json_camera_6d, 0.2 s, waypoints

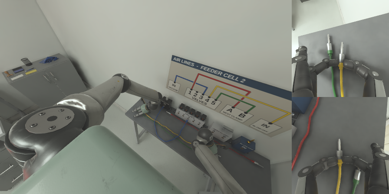R 462 396 697, 49 75 45, -32 63 -70, 8, tips 0 -15 128, 23 81 144, 0 11 131, -23 90 139. L -37 121 948, -38 26 89, 82 -35 46, 7, tips 0 15 128, 23 -87 141, 0 -10 132, -23 -91 138. Base. Camera 804, 0 -67 -74
{"right": {"position": [0.462, 0.396, 0.697], "rotation": [0.810, -0.203, -0.550, -0.320, 0.633, -0.705], "gripper": 0.008, "thumb": [0.000, -0.015, 0.128], "index": [0.023, 0.081, 0.144], "middle": [0.000, 0.011, 0.131], "ring": [-0.023, 0.090, 0.139]}, "left": {"position": [-0.037, 0.121, 0.948], "rotation": [-0.432, -0.898, 0.078, 0.817, -0.353, 0.456], "gripper": 0.007, "thumb": [0.000, 0.015, 0.128], "index": [0.023, -0.087, 0.141], "middle": [0.000, -0.010, 0.132], "ring": [-0.023, -0.091, 0.138]}, "base": [0.000, 0.000, 0.000]}

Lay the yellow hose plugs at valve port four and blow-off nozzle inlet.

{"right": {"position": [0.455, 0.381, 0.676], "rotation": [0.820, -0.221, -0.529, -0.288, 0.639, -0.713], "gripper": 0.000, "thumb": [0.000, -0.004, 0.121], "index": [0.023, 0.079, 0.145], "middle": [0.000, -0.010, 0.116], "ring": [-0.023, 0.085, 0.142]}, "left": {"position": [-0.049, 0.120, 0.911], "rotation": [-0.406, -0.909, 0.094, 0.837, -0.328, 0.438], "gripper": 0.000, "thumb": [0.000, 0.002, 0.120], "index": [0.023, -0.087, 0.141], "middle": [0.000, 0.013, 0.115], "ring": [-0.023, -0.084, 0.142]}, "base": [0.000, 0.000, 0.000]}
